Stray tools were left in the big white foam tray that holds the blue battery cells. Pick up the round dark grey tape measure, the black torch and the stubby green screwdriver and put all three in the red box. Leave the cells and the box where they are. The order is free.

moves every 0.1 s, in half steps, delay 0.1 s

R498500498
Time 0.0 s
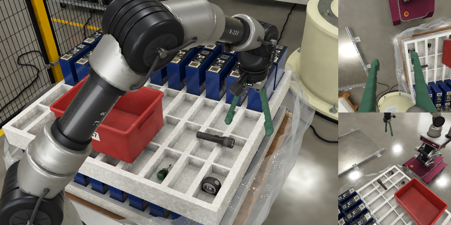C539 R539674438501600499413501550096e479572382

R498504498
R498516496e522540520
R498532498e520558520
R498544498e522568520
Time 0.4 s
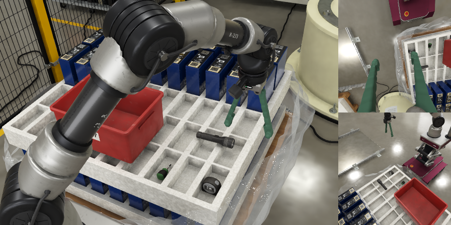C539 R539677438501600499413501550096e480573382

R500540498e522564520
R500532496e520558520
R498520498e518548520
hold
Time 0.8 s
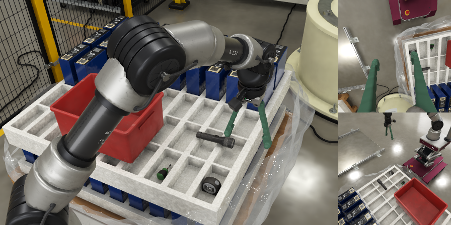C539 R539685438501600499413501550096e480583382

hold
hold
hold
hold
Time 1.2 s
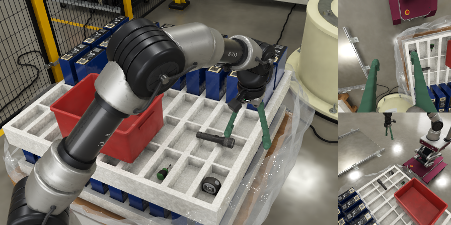C539 R539686438501600499413501550096e479584382

R488508508500500500460
R478518522500500500460
R465526539500500500460
R455534549500500500470
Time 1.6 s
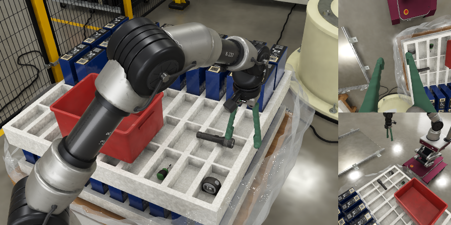C539 R536689442501600499413501550055e479584383

R447544557
R443552561
R443552563
R443554565
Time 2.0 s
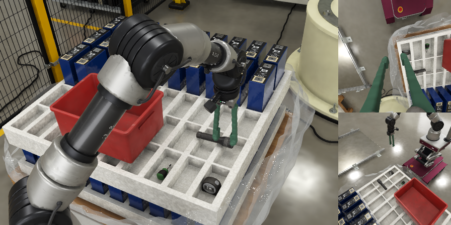C539 R525700455501600498414501550036e479586392

R443554565
R443554565
R443554565
R445554565e511558574
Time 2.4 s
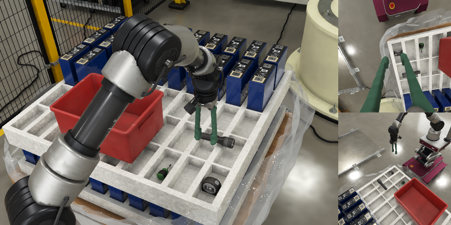C539 R512712470501600498414502550036e478592405

R443558565
R443560563
R447560561
R449562557
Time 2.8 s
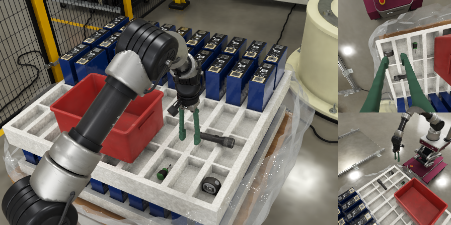C539 R500725484501600498413502550036e477600418

R449562555504502498500
R449562555
R449566557502500500500
R451570555
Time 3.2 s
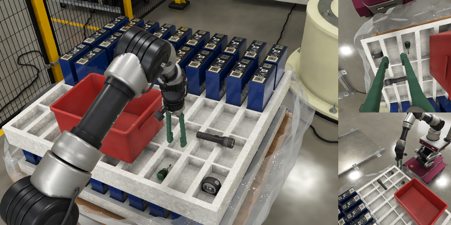C539 R488740497501600499414501551036e473611432

R453572551
R457576547
R461584541e487610556
R467588533e489614548
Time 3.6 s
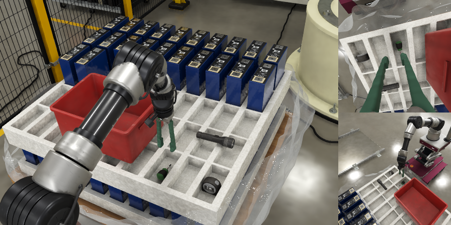C539 R480755508500600498414501551036e468626445

R480584520e491606538
R490574508e498594526
R496554500
R500536496
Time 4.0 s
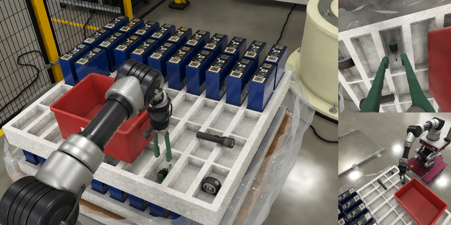C539 R475775513500600498414501551036e466643452

R500516496
R500502498
R498498498
hold
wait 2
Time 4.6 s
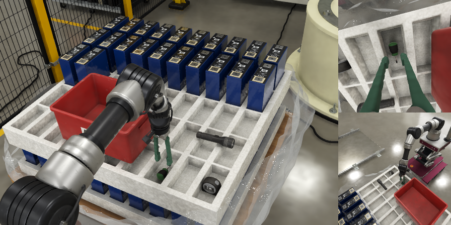C539 R475779513501600499414501551036e466647453

R498496496
R498494496
hold
hold
R498498498
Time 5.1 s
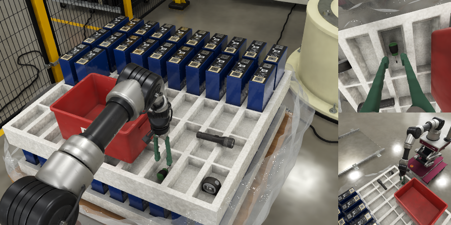C539 R475779513501600499414501551036e466646453

hold
R498504500
R498516502
R496526504
R496528502
R498528500
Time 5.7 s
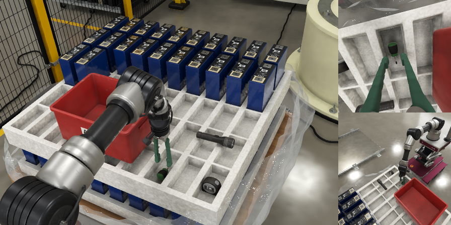C539 R475782513500600499414501551036e466650454

R496530498
R496528498
R498528498
R498524498
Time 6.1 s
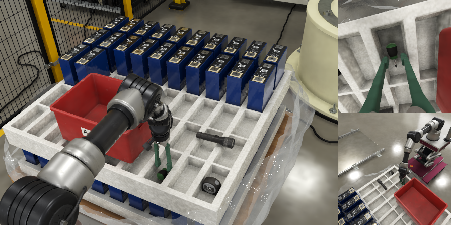C539 R474789514500600499414501551036e465656455

R498522496
R498514496
R498506496
hold
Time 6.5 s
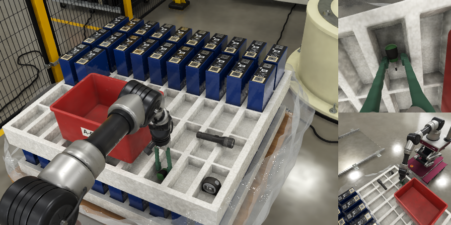C539 R474794514500600499414501551036e465661455

hold
hold
R498498498500500498464
hold
hold
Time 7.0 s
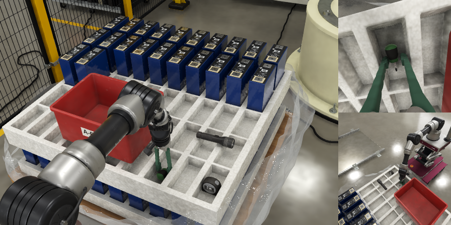C539 R474795514501600499414501551029e464661455

hold
hold
hold
R500482496
R500462496
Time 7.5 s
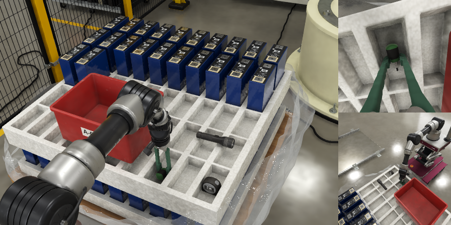C539 R474794514501600499414502551027e464661456

R500438498
R500422498
R498408498500506502500
R496402498500514502500e506454488
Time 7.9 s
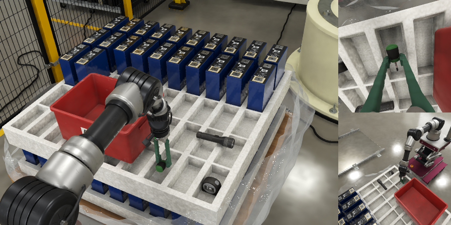C539 R475780514501600500414501552027e465650454

R496406500500524500500e500460490
R496416502500534500500
R492426504500536500500
R488430506502536500500
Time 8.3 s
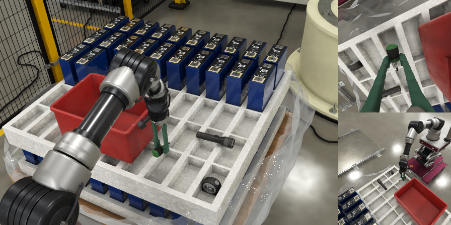C539 R474761514501600500427501568027e464633451

R484430512502536500500
R480432514502536500500
R474436518502536500500
R468440519502536500500
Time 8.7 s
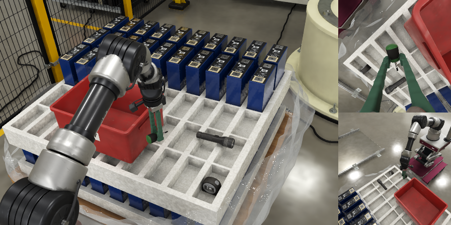C539 R471748517501600502446499584027e458622449

R464444523502538500500
R460448525500536500500
R455456529502536500500
R451462531502536500500
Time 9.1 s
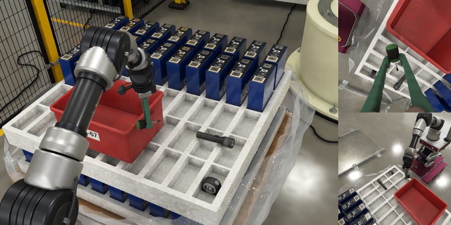C539 R463736522502600502471498596027e449615449

R449470533502536500500
R447478535502536500500
R445488537502536500500
R445496537502536500500
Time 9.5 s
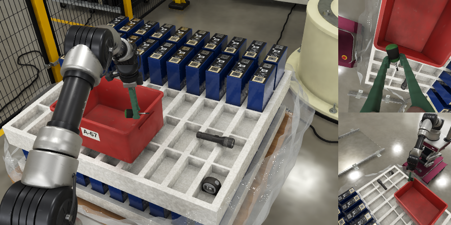C539 R451729531502600503502497600027e439615452

R445508537504536500500
R447520535504536500500
R453536531504536500500
R464546525502536500500e483594536
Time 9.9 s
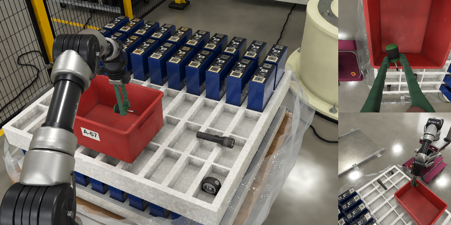C539 R439733540503600504530495595027e429622458

R472554519504536500500e489596532
R480558512504536498500e489592528
R486562504504536500500e492588526
R494566498504536500500e496590522
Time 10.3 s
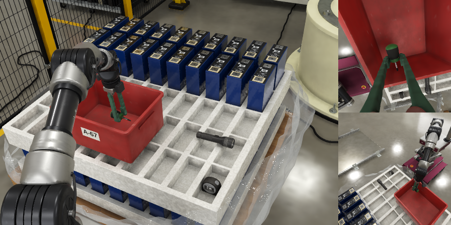C539 R434745545505600504556494583027e423634463

R498574496504536500500
R498580494502532500500
R498584494502522500500
R498586492502512500500
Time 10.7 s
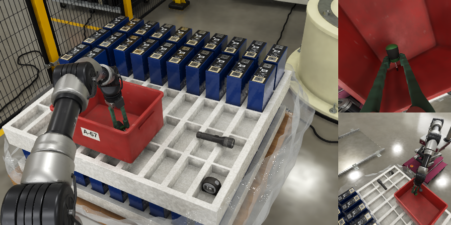C539 R434760545505600504573494568027e421647466

R498572494
R498554494
R500534494
R500522494
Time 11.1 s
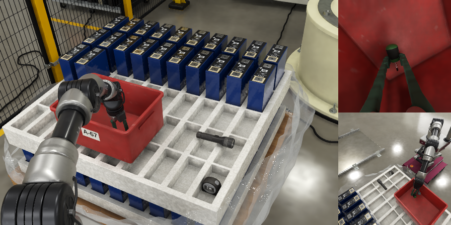C539 R433777544505600504577494564027e421662467

R500510496
hold
hold
hold
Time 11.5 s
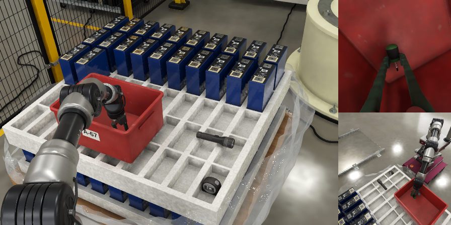C539 R434781545505600504577493564027e421666467

hold
hold
R500496492500500498525
hold
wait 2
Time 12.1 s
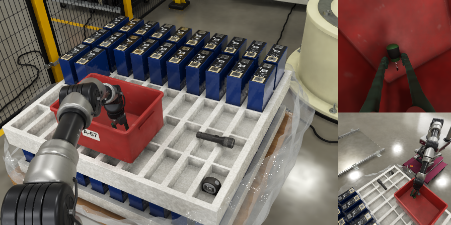C539 R434781544506600504577493564051e421666467

R498488494
R496470496
R496448496
R498426494
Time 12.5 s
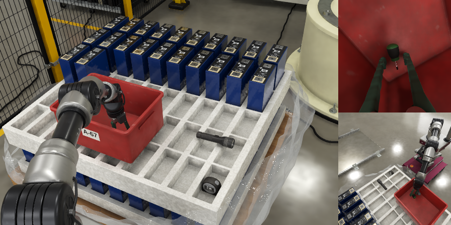C539 R434778545506600504577493564052e420663467

R500408494
R500392496
R506390492500500502500
R518390484500498504500
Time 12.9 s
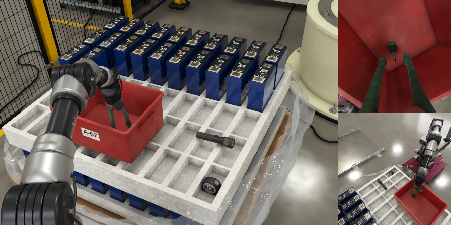C539 R434759545506600505577492564052e420646465

R535402473502496504500
R549416465502494506500e558448479
R567430455502492508500
R579446447504492508500
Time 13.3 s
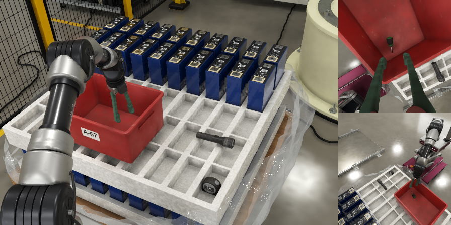C539 R441738540503600507575493566052e426624459

R579466441502492508500
R581476439502492508500
R583488438504492508500
R583496440504492508500
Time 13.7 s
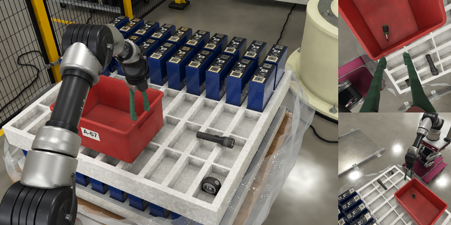C539 R459729528496599510571496570052e441611450

R587504440504492508500
R589514438504492508500
R585518440504492508500e595542474
R581522443504492508500
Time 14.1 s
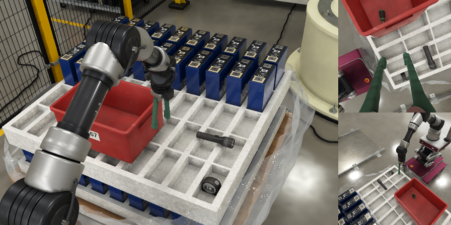C539 R478731515490599513567497574052e458608441

R585526444504492508500
R583532444504490508500
R579538445504492508500
R579544445504492508500
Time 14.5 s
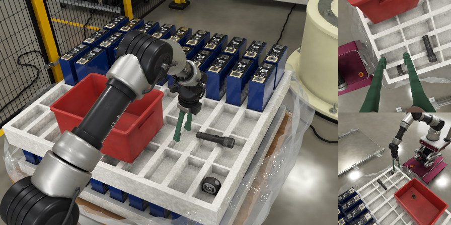C539 R497737503483597514561499579052e476614432

R577550445504492508500
R577558447506492508500
R571566453506492508500
R563576459504492506500
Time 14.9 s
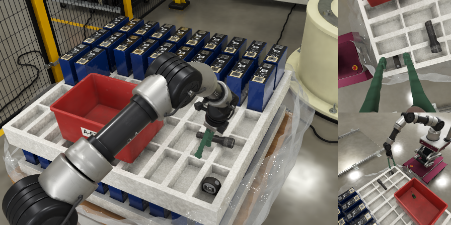C539 R515748492475596516556501583052e492627424

R547582469504494504500
R526580478502496502500
R510566488
R498550496502500500500
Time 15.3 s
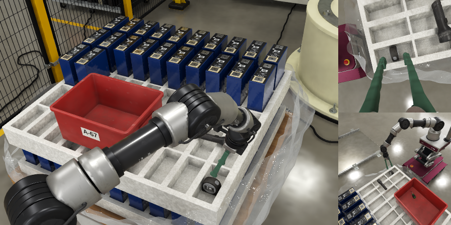C539 R526766486470594517552502585052e501646421

R494526500
hold
hold
hold
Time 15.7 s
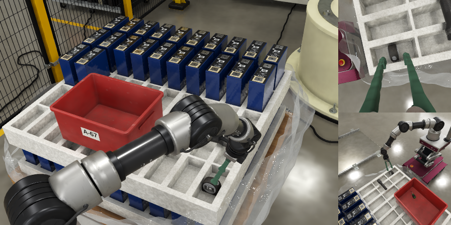C539 R526773485470594517552501585052e501653422

R498498498
R496506498
R490520500500496500500
R486536502
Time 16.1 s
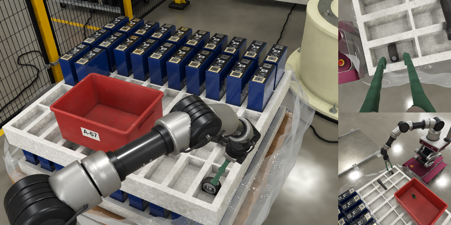C539 R526774485470594517552501585052e501653422

R482548504500496500500
R482550506
R484544506500500498500
R486534504
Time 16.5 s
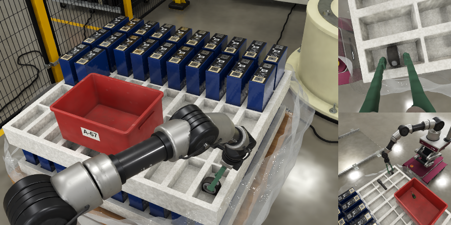C539 R522785487469594516549502587052e500662424

R488526502
R492516500
hold
R496498496
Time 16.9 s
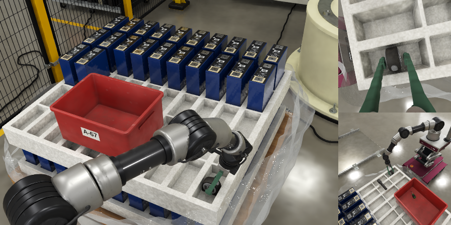C539 R521791488470594516550501587052e499668426

hold
hold
R498498498500500500460
R496498498500500500460
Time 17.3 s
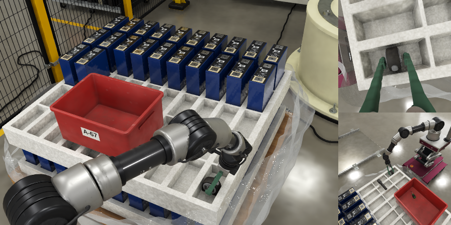C539 R521791488470594516550501587052e499667426

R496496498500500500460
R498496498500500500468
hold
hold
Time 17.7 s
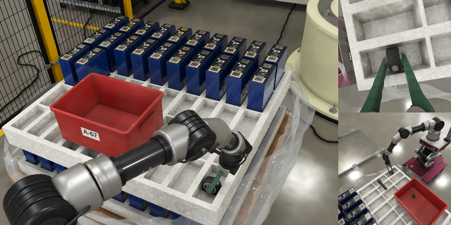C539 R521791488470594516550502587031e499668426

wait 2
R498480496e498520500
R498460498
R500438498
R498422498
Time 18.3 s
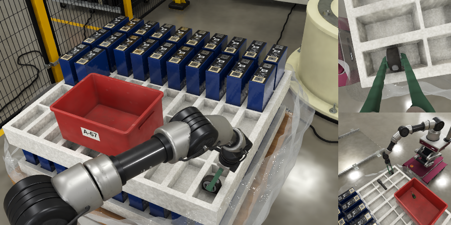C539 R521787488470594516550501587032e500664425

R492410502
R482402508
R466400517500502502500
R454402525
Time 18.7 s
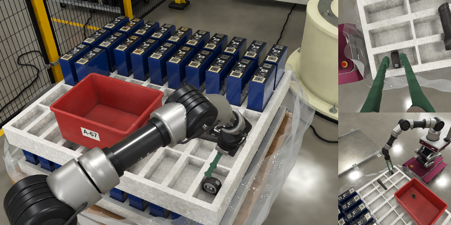C539 R518766489470594516550501587033e499647424

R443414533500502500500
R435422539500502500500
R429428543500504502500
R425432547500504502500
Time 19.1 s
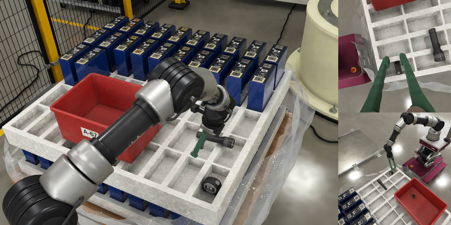C539 R506748497471594517552500585022e491628426

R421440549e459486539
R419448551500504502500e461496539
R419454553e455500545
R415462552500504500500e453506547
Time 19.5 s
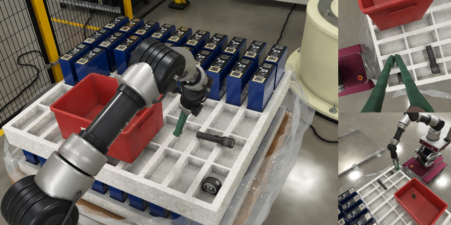C539 R491736507471594518554501584000e481617430

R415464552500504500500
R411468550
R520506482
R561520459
